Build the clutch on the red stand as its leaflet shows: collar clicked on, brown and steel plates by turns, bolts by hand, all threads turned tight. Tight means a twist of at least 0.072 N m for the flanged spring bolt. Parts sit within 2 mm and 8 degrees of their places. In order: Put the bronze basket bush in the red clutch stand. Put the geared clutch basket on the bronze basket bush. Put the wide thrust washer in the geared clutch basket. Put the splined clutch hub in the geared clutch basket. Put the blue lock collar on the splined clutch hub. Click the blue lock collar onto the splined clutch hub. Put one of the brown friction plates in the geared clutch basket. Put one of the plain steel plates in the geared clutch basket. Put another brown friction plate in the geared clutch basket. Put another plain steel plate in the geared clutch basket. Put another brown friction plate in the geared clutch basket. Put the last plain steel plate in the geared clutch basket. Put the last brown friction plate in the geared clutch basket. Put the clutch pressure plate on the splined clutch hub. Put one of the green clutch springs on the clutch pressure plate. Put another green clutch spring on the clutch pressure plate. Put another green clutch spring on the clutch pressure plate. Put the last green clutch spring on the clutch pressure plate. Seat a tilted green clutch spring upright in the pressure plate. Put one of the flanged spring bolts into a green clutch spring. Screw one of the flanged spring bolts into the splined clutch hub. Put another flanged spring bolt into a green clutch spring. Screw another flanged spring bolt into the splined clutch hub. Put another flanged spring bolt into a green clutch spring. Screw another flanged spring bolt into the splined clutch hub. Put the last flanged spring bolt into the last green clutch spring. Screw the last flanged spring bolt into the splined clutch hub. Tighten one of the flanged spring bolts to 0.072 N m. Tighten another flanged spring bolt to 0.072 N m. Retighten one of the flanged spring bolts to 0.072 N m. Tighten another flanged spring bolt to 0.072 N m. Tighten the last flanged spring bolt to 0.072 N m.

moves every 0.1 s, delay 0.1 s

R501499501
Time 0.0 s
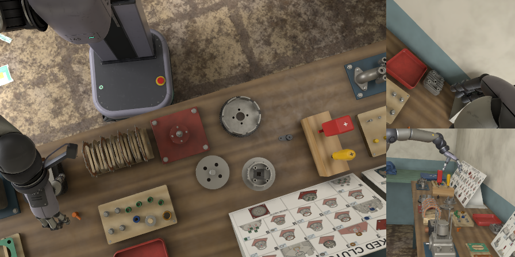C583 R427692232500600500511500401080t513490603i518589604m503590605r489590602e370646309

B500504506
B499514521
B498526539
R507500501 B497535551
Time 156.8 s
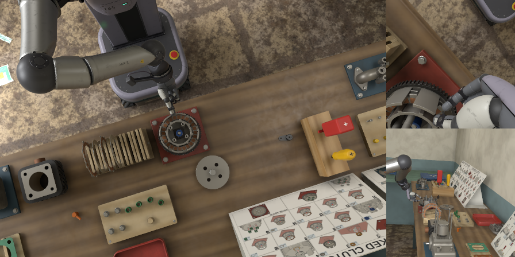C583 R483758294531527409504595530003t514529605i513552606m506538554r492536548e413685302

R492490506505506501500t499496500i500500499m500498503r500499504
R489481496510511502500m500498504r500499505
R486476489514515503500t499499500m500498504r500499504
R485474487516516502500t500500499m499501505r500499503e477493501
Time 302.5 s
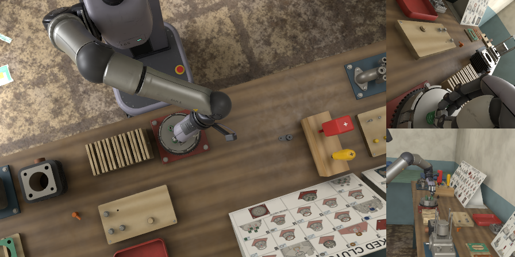C583 R494749273500600500415501447008t512529605i520549605m505551605r492537547e446685308

R499500501500434500500t500495499i500505500m500505500r500499502e454477496
R500499501499430500500t500496499m500501500r500498505
R500499501499430500500r500498506e442491485
R500498502500430500500t500499500r500498506
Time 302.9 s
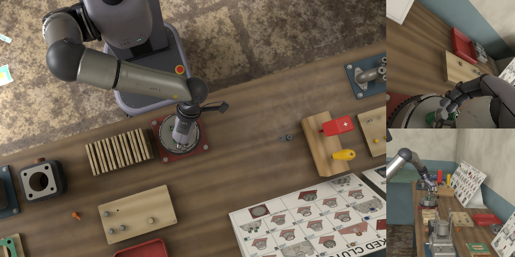C583 R494749273500600501475500403018t513524604i520554605m505556605r492535550e432677307

R500498502500430500500t500501501r500499504
R500499501500431500500e440521471
R500499501500432499500t500501500r500500502
R500499500500434499500r500500501e452543466
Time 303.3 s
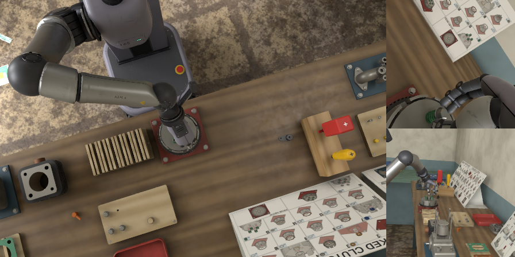C583 R494749274499600501555501417018t513524605i520554605m505555605r492534555e412679299

R500499499500436499500e463553465
R500500498500438499500
R500500498500438500500
R500500499500437500500e506553474
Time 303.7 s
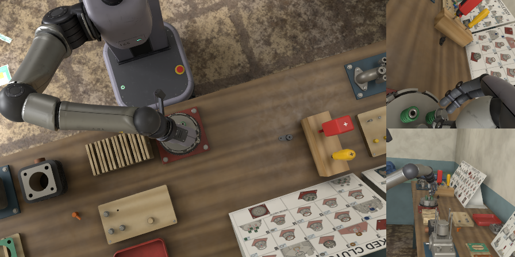C583 R494749274499600500598501478017t513524604i520554605m505555605r492534555e398695287

R501500500500434499500
R501500501500431499500
R501500501500429499500e549529489
R501499502500429499500
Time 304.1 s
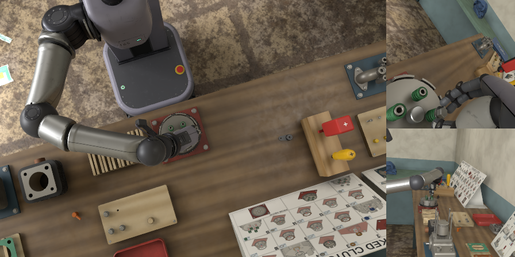C583 R494749273499600500585501553017t513524604i520554605m505555605r492534555e404711280

R501499502500429500500
R501499502500432500500t500504500i500497500m500495500
R501499502500449500500i500496500
R501499502500470501500t500504500m500494500
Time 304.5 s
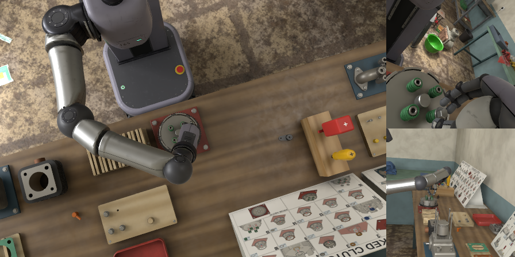C583 R494749273501600500519500598014t513526604i520553605m505553606r492534555e424716280

R500499501499487501500t500504500i500496500m500494499
Rt500504500i500496500m500494500
Rt500499500i500496500m500499499
Rt500502499i499500500m500498499
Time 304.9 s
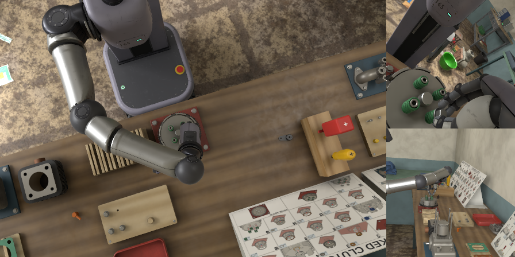C583 R494749273500600500501500600008t513528605i520549605m505548606r492534555e432716282

Rt500507498i499499499m500496498r500500499
Rt501511497i499497499m500495498r500500497
Rt500509497m500494497
R500499501500504500500t501510497i499495499m500493497
R500499501500523500500t501513496i499494498m499491496r500500498
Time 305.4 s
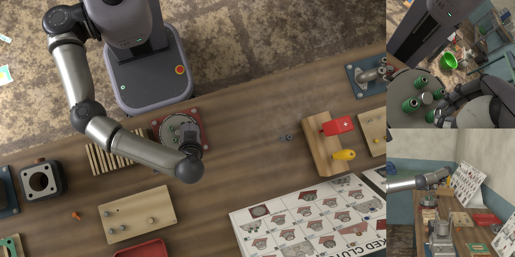C583 R494749273500600500501500600007t513529604i520549605m505549606r492534553e432716282

R500499500500545500500t501514495i499494497r500500498
R499499500500562500500i499493497m499490495r500500498e439496490
R499499501500569500500r500500498
R500499501500570499500r500500498
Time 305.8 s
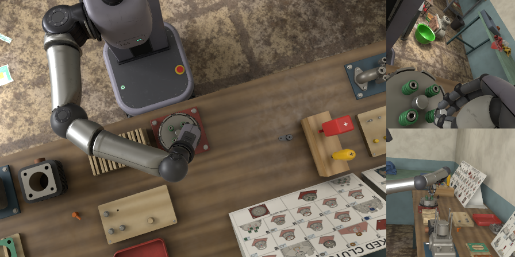C583 R494749273499600499551501586005t513530604i520548605m505548606r492534551e421715279

R500499501500570499500m500491496r500500498
R500499502501569499500e457465516
R500499502501568498500
R500499502500566498500r500501499
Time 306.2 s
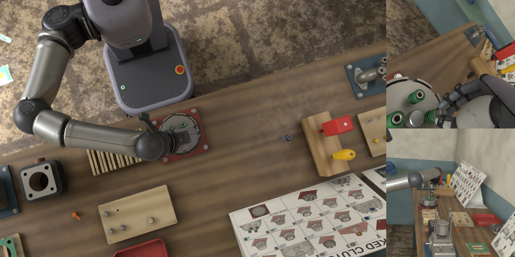C583 R494749273498600500598502521005t513530604i520548605m505548606r492534549e402707281

R500499502500563499500
R501499502500562499500
R501499501500563499500e538441548
R500499501500565500500t501514495r500501499
